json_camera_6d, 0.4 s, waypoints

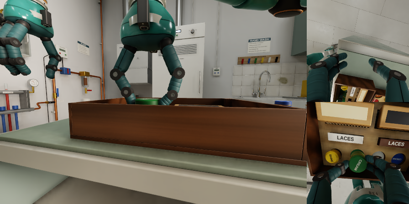R -9 -4 203, 0 100 8, 100 0 -10, 36, tips 0 -28 145, 12 24 146, -12 25 146. L -282 -76 283, 0 100 9, 5 -9 99, 51, tips 0 35 146, 12 -33 147, -12 -33 147. Base. Camera 945, 0 -100 -9
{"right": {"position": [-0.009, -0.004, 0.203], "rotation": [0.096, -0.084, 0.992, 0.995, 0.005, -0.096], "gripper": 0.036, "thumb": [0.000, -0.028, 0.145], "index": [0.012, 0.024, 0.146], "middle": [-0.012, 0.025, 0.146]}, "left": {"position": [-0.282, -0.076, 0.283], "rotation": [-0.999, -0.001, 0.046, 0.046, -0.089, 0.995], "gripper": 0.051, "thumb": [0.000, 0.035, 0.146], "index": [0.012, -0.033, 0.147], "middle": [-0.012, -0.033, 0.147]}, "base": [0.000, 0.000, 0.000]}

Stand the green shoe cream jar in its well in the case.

{"right": {"position": [-0.009, -0.002, 0.203], "rotation": [0.097, -0.084, 0.992, 0.995, 0.005, -0.097], "gripper": 0.022, "thumb": [0.000, -0.017, 0.142], "index": [0.012, 0.017, 0.144], "middle": [-0.012, 0.017, 0.144]}, "left": {"position": [-0.282, -0.077, 0.283], "rotation": [-0.999, -0.001, 0.046, 0.046, -0.089, 0.995], "gripper": 0.052, "thumb": [0.000, 0.035, 0.146], "index": [0.012, -0.034, 0.147], "middle": [-0.012, -0.034, 0.147]}, "base": [0.000, 0.000, 0.000]}
